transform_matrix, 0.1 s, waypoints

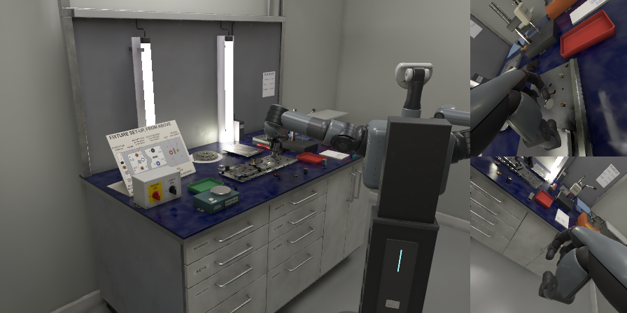R 519 -121 174, 0 1 -100, 54 84 0, 10, tips 17 28 108, 26 65 109, 6 44 75, -13 40 67. L 538 578 60, 3 7 -100, -100 7 -2, 22, tips 17 -19 108, 26 -73 109, 6 -44 75, -13 -40 66. Base. Camera -1460 245 733, 91 26 -32, 27 -96 0
right matrix: -0.842 0.540 -0.001 0.519 0.540 0.842 0.005 -0.121 0.003 0.004 -1.000 0.174; gripper: 0.010; thumb: 0.017 0.028 0.108; index: 0.026 0.065 0.109; middle: 0.006 0.044 0.075; ring: -0.013 0.040 0.067
left matrix: -0.064 -0.998 0.029 0.538 -0.996 0.066 0.066 0.578 -0.068 -0.025 -0.997 0.060; gripper: 0.022; thumb: 0.017 -0.019 0.108; index: 0.026 -0.073 0.109; middle: 0.006 -0.044 0.075; ring: -0.013 -0.040 0.066
base: 0.000 0.000 0.000

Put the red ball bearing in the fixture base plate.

right matrix: -0.840 0.543 0.003 0.520 0.543 0.840 0.004 -0.121 0.000 0.005 -1.000 0.174; gripper: 0.011; thumb: 0.016 0.027 0.108; index: 0.025 0.065 0.109; ring: -0.013 0.040 0.066
left matrix: 0.120 -0.993 0.004 0.469 -0.992 -0.120 0.027 0.565 -0.026 -0.007 -1.000 0.051; gripper: 0.023; index: 0.027 -0.074 0.110; middle: 0.006 -0.044 0.074
base: 0.000 0.000 -0.001
